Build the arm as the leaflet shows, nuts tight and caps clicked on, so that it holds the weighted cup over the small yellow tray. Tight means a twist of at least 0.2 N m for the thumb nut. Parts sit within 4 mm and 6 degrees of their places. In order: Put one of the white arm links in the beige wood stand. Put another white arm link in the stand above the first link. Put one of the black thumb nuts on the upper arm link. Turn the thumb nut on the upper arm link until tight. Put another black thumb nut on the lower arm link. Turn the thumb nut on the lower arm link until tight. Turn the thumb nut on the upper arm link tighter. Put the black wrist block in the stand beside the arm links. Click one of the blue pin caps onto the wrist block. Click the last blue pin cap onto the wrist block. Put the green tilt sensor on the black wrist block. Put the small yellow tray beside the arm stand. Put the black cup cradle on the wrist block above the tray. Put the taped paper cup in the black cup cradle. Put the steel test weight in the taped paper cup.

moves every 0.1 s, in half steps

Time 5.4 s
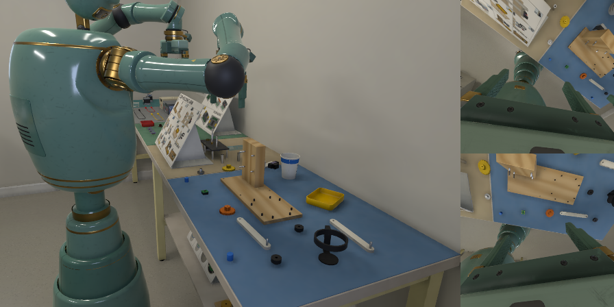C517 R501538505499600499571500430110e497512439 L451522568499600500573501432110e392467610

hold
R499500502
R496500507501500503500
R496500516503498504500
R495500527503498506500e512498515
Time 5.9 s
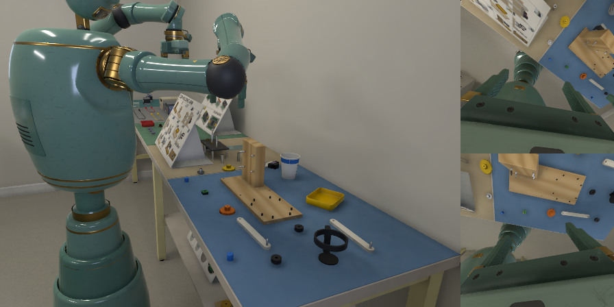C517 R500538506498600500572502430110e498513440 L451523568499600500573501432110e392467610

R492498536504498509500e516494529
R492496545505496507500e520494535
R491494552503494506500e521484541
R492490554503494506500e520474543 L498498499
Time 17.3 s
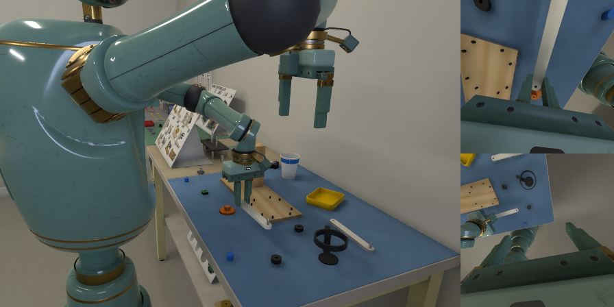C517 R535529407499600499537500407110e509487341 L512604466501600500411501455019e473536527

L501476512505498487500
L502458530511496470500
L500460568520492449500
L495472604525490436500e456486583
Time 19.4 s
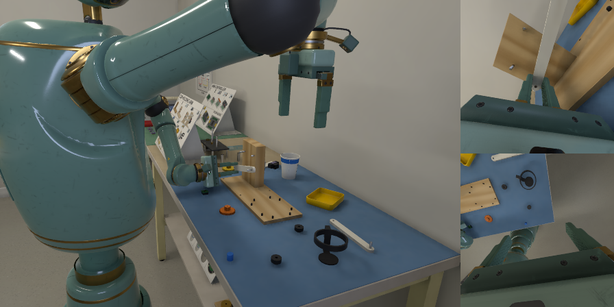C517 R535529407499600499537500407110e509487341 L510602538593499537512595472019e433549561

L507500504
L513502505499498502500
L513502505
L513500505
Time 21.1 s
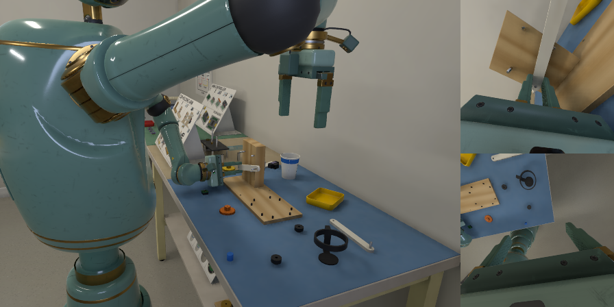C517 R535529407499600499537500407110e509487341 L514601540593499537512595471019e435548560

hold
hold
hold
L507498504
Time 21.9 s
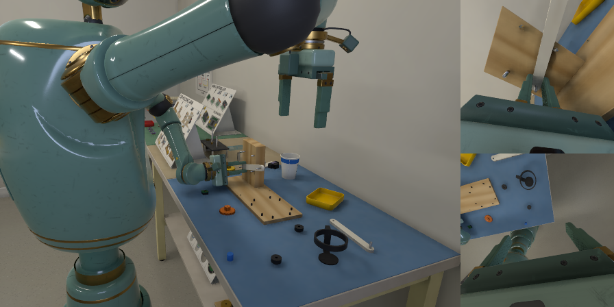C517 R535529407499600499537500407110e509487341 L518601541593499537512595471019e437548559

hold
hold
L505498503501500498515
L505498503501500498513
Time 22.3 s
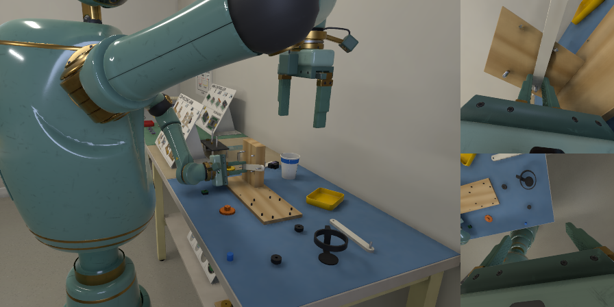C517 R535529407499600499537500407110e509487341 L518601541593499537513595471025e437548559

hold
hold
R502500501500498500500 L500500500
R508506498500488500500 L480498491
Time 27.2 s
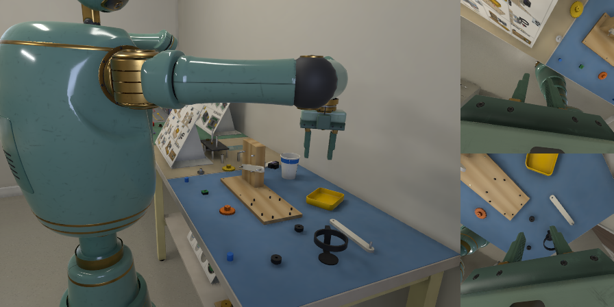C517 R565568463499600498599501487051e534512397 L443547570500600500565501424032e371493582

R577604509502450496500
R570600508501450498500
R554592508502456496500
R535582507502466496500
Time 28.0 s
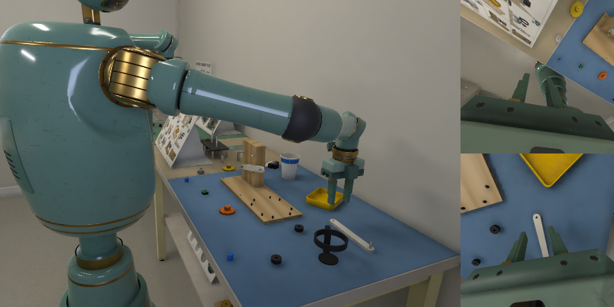C517 R582600466501600499594500534043e534530413 L443547570499600500565501424032e371493582

R497502501500500500500
hold
hold
R498498499
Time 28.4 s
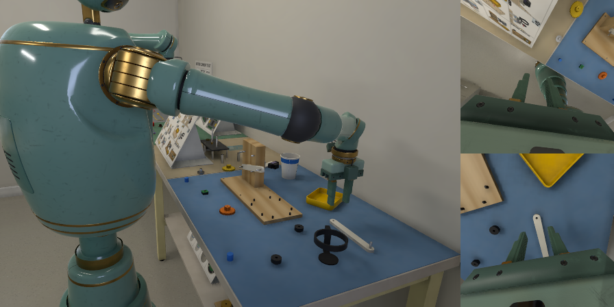C517 R581601466500600499594500534043e534530413 L443547571499600500565501424032e371493582

hold
hold
R501524498
R502552496
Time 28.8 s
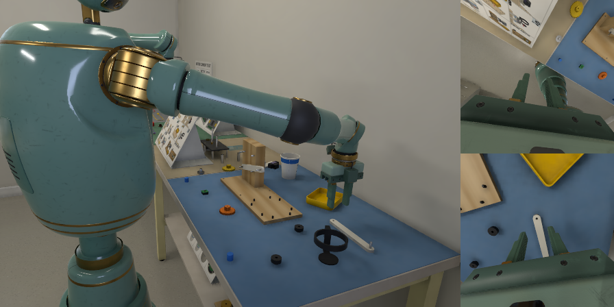C517 R581605466500600499594500534043e533531413 L443547570499600500565501424032e371492582

R501564498e492524519
R501560498e491524520
R501546498e491522518
R500532500
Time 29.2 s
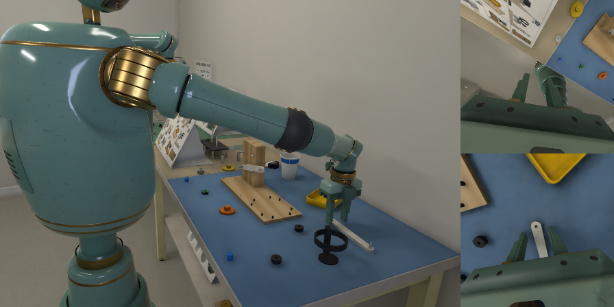C517 R582616466500600499594500534043e532537418 L443547571499600500565501424032e371493582

R500516500
hold
R500500500
hold
R498500499
R498500499502500501472
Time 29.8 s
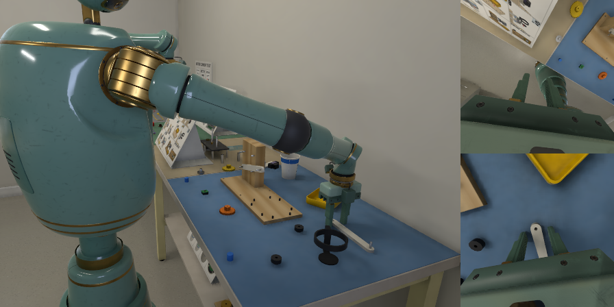C517 R582618466500600499594500534043e531538419 L443547571499600500565501424032e371493582

hold
hold
R500498500500500500491
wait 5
R498498499
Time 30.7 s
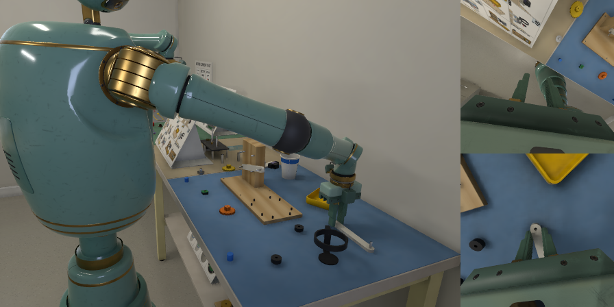C517 R582618466500600499594500534019e531538419 L443547570499600500565501424032e371493582

hold
hold
hold
R500478500
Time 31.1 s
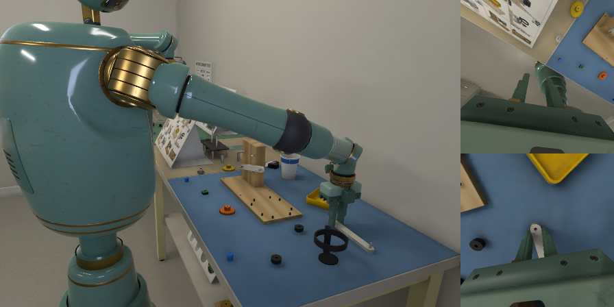C517 R581617466500600499594500534019e531538419 L443547571499600500565501424032e371493582

R503458499
R501444498
R498440499
R497452501
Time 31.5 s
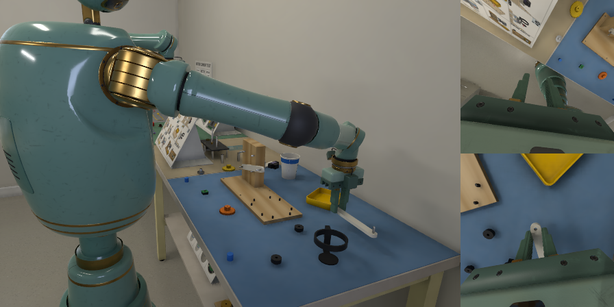C517 R582605466500600500594500534019e533533414 L443547570499600500565501424032e371493582

R497470501
R498486499
R500492500
hold
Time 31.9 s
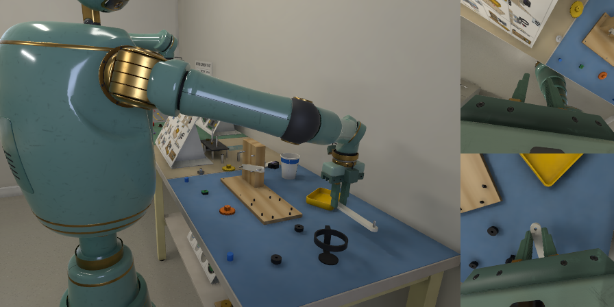C517 R582603466500600499594500534019e533531413 L443547570499600500565501424032e371493582

hold
hold
R499480506504498484500
R495458513511494467500
R481440524516490452500
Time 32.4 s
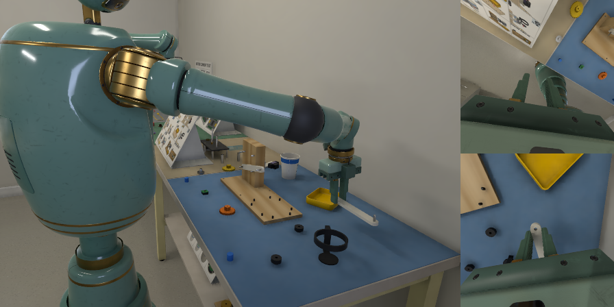C517 R581598468512599503593487535019e534529406 L443547571499600500565501424032e371493582

R467430537520488441500
R452422552521486434500
R440420561521484430500
R433422566520486429500
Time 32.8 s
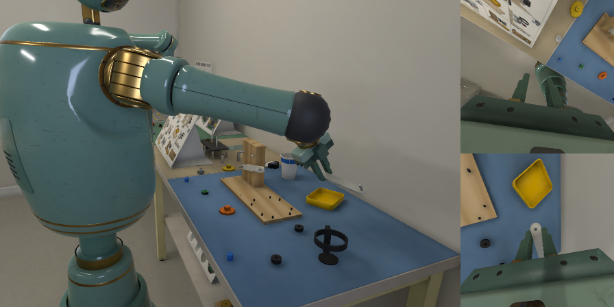C517 R571582478556580521571441538019e532526394 L443547570499600500565501424032e371493582

R428426573517490430500e504524540
R419440575516492436500
R413454574512494443500
R409468574508496450500
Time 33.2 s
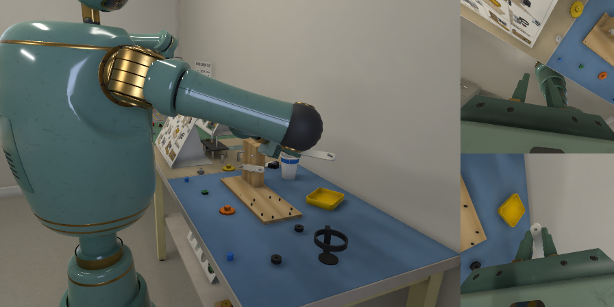C517 R553568493584543533532411533020e532534406 L443547571499600500565501424032e371492582

R406478575507498456500e472576608
R403490573506498463500e459576607
R402500570506498467500e445576600
R403512568505500473500e432572593
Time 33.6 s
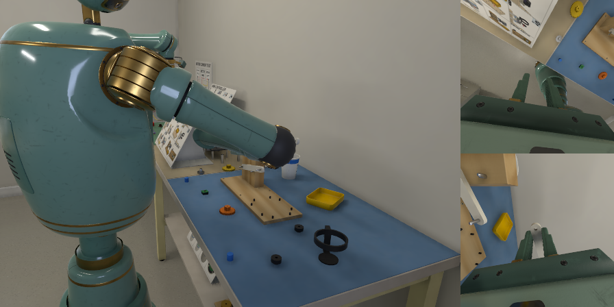C517 R532566508592516536505404528020e524550428 L443547571499600500565501424032e371493582

R404524567503500477500e426562588
R406536566502500483500e423550581
R411548566501498489500e419540575
R417560567499498493500e417530571
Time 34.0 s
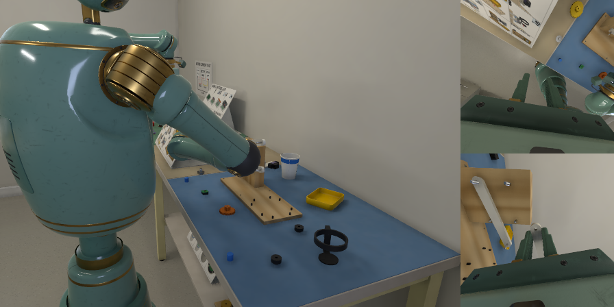C517 R512573523593502536493404526020e507562447 L443547571499600500565501424032e371492582

R427568565500498496500e416520569
R465556561499498497500e442500558
R511540551e476480546
R536520535
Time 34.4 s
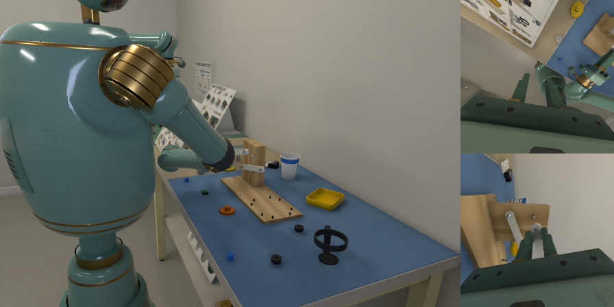C517 R504585537593499536489404525020e493563459 L443547571499600500565501424032e371492582

R537508520
R523502508499500502500
R511498501
hold
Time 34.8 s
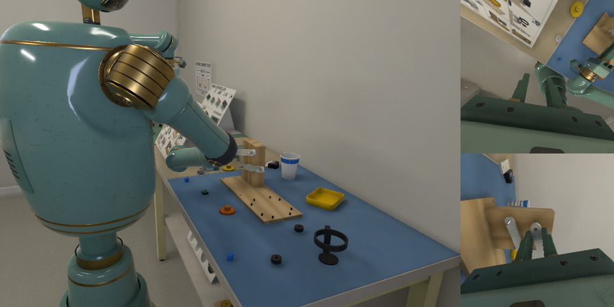C517 R509586539593500536490404526020e495560461 L443547571499600500565501424032e371492582

hold
hold
hold
R504498500
R511498501
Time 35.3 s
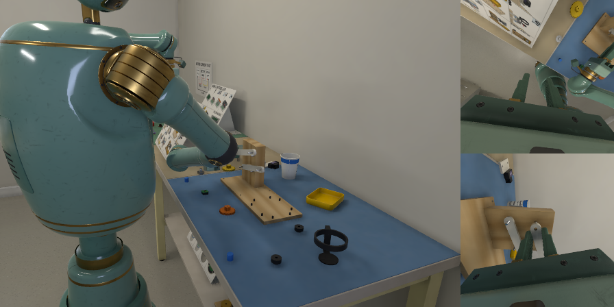C517 R510586539593500536490404526020e495560461 L443547571499600500565501424032e371492582

R514498503
R514498503
R512498502
R510498503
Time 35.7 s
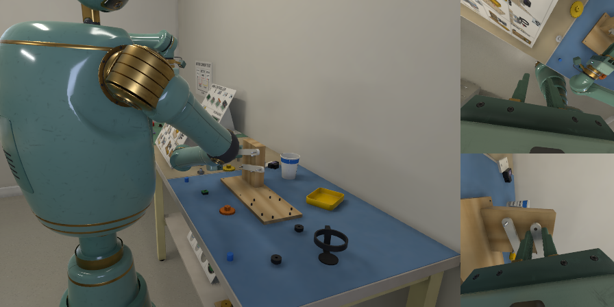C517 R512586540593500536490404526020e496559461 L443547571499600500565501424032e371492582

R511498501
R504498500
hold
hold
R508498502
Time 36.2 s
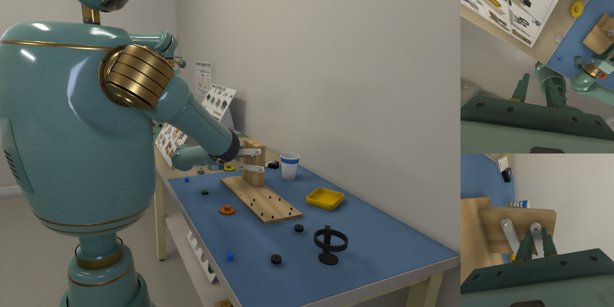C517 R513586541593500536490404526020e497558462 L443547571499600500565501424032e371492582

R516498504
R520498506
R518498505
R510498503
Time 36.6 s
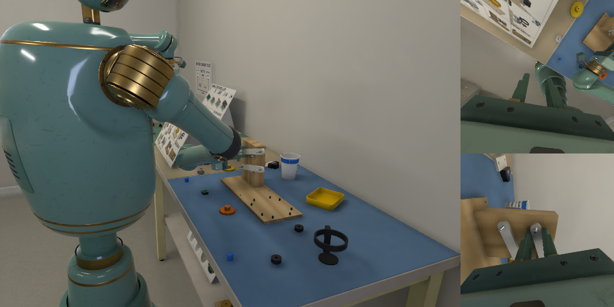C517 R517586542593500536490404526020e498557462 L443547571499600500565501424032e371492582

hold
hold
R503498499
R503498499501500498514
R503498499501500498513
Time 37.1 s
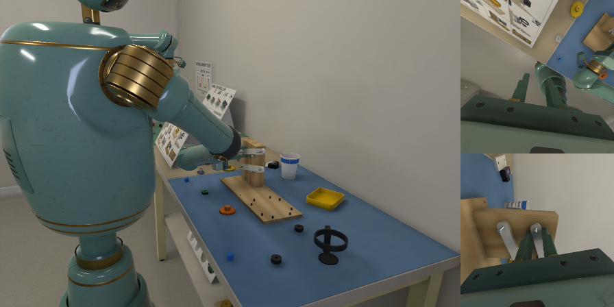C517 R517586542593499536489404526028e498557462 L443547571499600500565501424032e371492582

hold
hold
R496500498
R474500489
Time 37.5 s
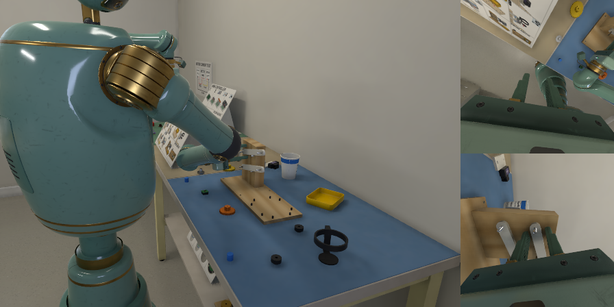C517 R517586542593499536489404526033e498557462 L443547571499600500565501424032e371492582

R453500477e491518491
R452498479
R463498485
R480498491
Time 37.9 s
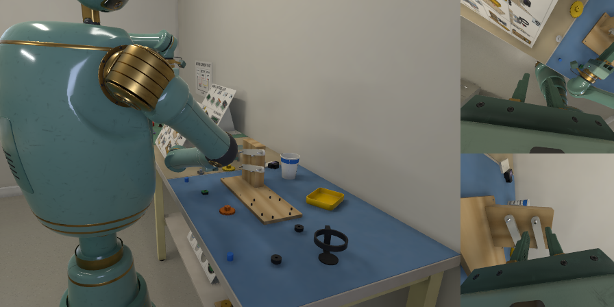C517 R507586538593499536489404526033e495561460 L443547571499600500565501424032e371492582

R493500496
hold
hold
R488494485483500507500
R479486466464498513504
